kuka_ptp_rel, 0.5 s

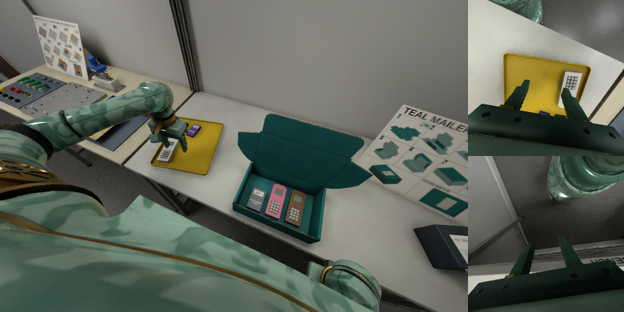R joints -29 11 -20 137 33 -125 65, 184 -213 852, 9 -14 -99, 2 99 -14, 50. L joints 26 67 -32 114 106 -115 81, 361 382 969, -5 1 -100, -14 99 1, 64. Torso joints 418. Base. Head 24 55. Camera 107 29 1444, 52 23 -82, 40 -91 0

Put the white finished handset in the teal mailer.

R: PTP_REL {A1 0.00, A2 -0.13, A3 0.12, A4 0.21, A5 0.16, A6 -0.31, A7 -0.02}
L: PTP_REL {A1 -10.04, A2 7.10, A3 9.39, A4 -5.74, A5 -2.66, A6 12.42, A7 -13.09}
SET_torso({t1 -1.2})
